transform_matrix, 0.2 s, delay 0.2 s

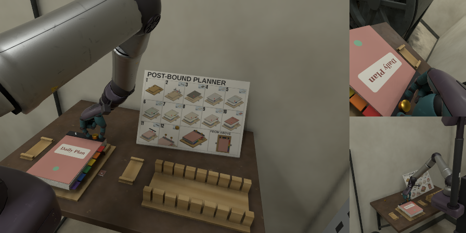R 546 65 82, 1 0 -100, -9 100 0, 18, tips 15 23 124, 15 70 126, 7 44 74, -10 40 66, -22 39 59. Base. Camera -56 -287 592, 84 9 -53, 15 -99 7
matrix: -0.996 -0.093 0.008 0.546 -0.093 0.996 0.005 0.065 -0.008 0.004 -1.000 0.082; gripper: 0.018; thumb: 0.015 0.023 0.124; index: 0.015 0.070 0.126; middle: 0.007 0.044 0.074; ring: -0.010 0.040 0.066; little: -0.022 0.039 0.059
base: 0.000 0.000 0.000

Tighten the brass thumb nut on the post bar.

matrix: -0.448 -0.894 -0.003 0.548 -0.894 0.448 0.000 0.063 0.002 0.003 -1.000 0.083; gripper: 0.009; thumb: 0.015 0.028 0.124; index: 0.016 0.062 0.126; middle: 0.007 0.044 0.075; little: -0.021 0.039 0.059
